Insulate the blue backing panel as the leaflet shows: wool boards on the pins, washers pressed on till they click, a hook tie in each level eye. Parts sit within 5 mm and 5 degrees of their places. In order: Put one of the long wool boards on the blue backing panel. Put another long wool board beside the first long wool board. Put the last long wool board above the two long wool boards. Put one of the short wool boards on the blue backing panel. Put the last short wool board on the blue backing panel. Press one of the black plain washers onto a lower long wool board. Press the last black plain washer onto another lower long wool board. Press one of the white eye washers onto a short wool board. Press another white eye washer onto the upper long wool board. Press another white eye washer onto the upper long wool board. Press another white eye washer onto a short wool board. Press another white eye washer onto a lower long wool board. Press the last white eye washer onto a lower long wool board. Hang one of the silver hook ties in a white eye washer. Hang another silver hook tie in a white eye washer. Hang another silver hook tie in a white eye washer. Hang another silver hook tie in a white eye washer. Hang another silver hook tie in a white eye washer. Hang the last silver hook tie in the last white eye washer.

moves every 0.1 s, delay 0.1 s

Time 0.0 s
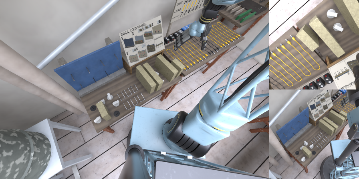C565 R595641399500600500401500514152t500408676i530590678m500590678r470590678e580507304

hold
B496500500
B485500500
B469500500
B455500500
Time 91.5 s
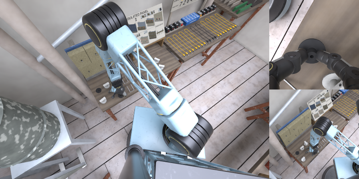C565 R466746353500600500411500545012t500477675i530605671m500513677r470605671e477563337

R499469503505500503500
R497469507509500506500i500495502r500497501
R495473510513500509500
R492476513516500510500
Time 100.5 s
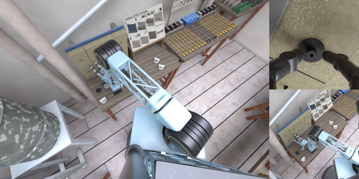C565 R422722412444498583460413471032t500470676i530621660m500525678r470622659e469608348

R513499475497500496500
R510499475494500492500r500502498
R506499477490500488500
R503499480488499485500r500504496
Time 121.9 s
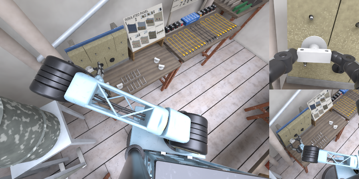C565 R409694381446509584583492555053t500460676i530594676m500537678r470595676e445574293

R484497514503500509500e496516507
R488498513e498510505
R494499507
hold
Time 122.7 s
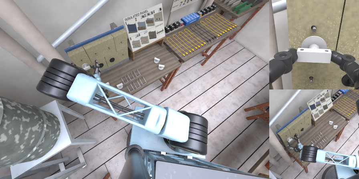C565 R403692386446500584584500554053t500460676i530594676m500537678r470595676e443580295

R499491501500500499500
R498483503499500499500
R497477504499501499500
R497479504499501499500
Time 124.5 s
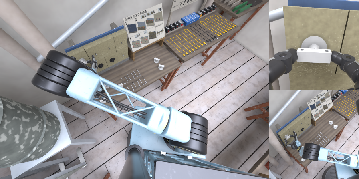C565 R398683392446502584584499554053t500460676i530594676m500537678r470595676e447572296

R496500507
R496499507
R495499509
R494499510
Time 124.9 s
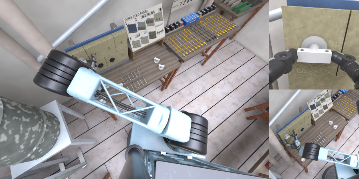C565 R397683394446502584584499554053t500461675i530594676m500537678r470595676e446573297

hold
hold
R498499504t500516497m500474494
R500499501t500505499m500491499
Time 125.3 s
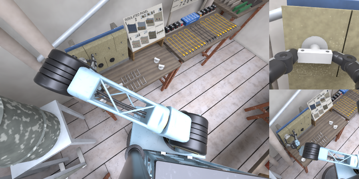C565 R396683394446502584584499554053t500462675i530594676m500538677r470595676e446573298

R501499499t500499500m500500501
R502499498m500501500
R503499497
R503499496t500500499
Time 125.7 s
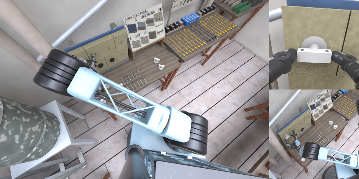C565 R397683393446502584584499554058t500459675i530594676m500540678r470595676e447572297

R503500496t500498500m500502500
R502500498t500494500i500510495m500506500r500510495
Rt500493500i500517491m500507500r500519489
Ri500517491m500504500r500520488
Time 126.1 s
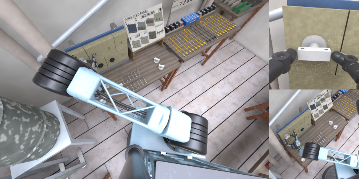C565 R398683392446502584584499554064t500456675i530599674m500543678r470599674e447572297

Rt500497500i500516490r500519487
R504500494t500499501i500514489r500513491e499498495
R510500484499500500500i500511491r500509493e499495490
R516501477497500498500i500508494
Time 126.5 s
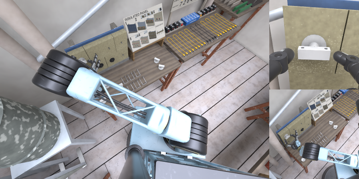C565 R399683391446502584584499554071t500452675i530619662m500546678r470622659e447572296

R519503476494500496500
R519507481490500493500
R517511485486500491500
R516512489484500489500
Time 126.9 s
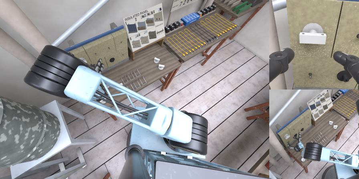C565 R406685382447514583584499554071t500452676i530624657m500546678r470624657e449565293

R516514491483500488500e520468502
R515516493482500488500e520471504
R514517495482500488500
R514518498482500488500
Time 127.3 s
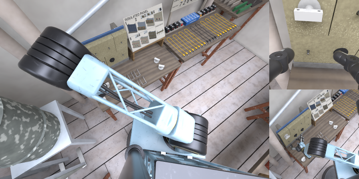C565 R412692378451541577584498554071t500452676i530624657m500546678r470624657e456554295

R514518499482499488500
R513518499482499488500
R512519500482499488500
R511519500482499488500
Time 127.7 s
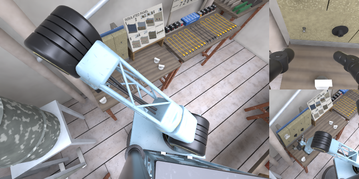C565 R418701377459565564583498555071t500452676i530624657m500546678r470624657e464547300

R512519501482500488500
R512519502482499489500
R511520502482499489500
R511521503482499489500
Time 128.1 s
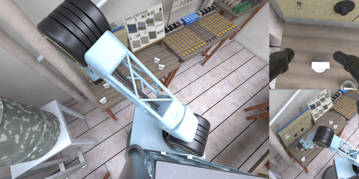C565 R423709378471584546583498556071t500452676i530624657m500546678r470624657e469545307

R509521501483499489500
R509521501483499489500
R509521502482499489500
R509523503482499489500
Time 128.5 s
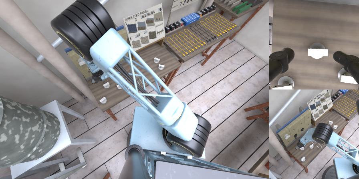C565 R427718378484596525582499557071t500452676i530624657m500546678r470624657e470549315

R508523503483499489500
R507524502486500491500
R505524501490500494500
R504519500494500496500
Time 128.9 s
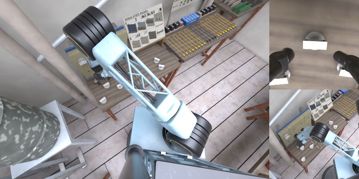C565 R430728378498600504582500558071t500452676i530624657m500546678r470624657e468560324

R503510500e501510509
Re503502505
hold
R500499500
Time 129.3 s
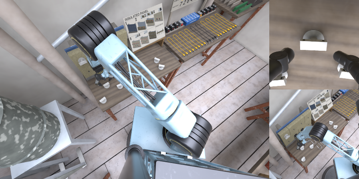C565 R431732378500600500581500558071t500452676i530624657m500546678r470624657e467565328

R499502500
R499511500
R499522500t500502500m500498500
R499528500t500503500m500496500
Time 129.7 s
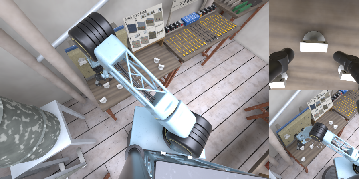C565 R431735378500600500581500558071t500452676i530624657m500546678r470624657e467566328

R499525500500500501500t500510499i500496503m500486498r500496504
R500515500t500501500i500500499m500499500r500500499
R501505500t500499500i500501499r500501499
Rt500498500
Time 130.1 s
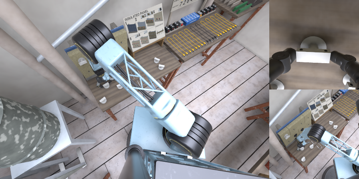C565 R430743378500600500581500558060t500456676i530622659m500539677r470622659e465573331

Rt500502500m500498501
Rt500506500m500494500
Rt500510500m500491500
Rt500505500m500495500
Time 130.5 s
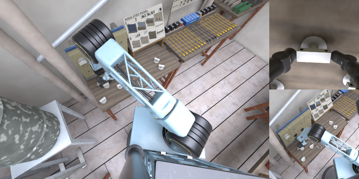C565 R430743378500600500581500558058t500458676i530625657m500539678r470625657e465573331

Rt500503499i500499501m500494499r500499501
Rt500510497i500494505m500480495r500494505
Rt500519495i500493506m500469490r500493506
Rt500521494i500492506m500467489r500493506
Rt500522494i500492506m500467489r500492506
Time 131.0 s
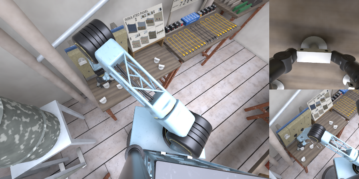C565 R430743378500600500581500558054t500460676i530620661m500537678r470621660e465573331

Ri500492506m500467490r500492506
Ri500492505r500492506
Ri500492505r500492505
Ri500492505r500492505
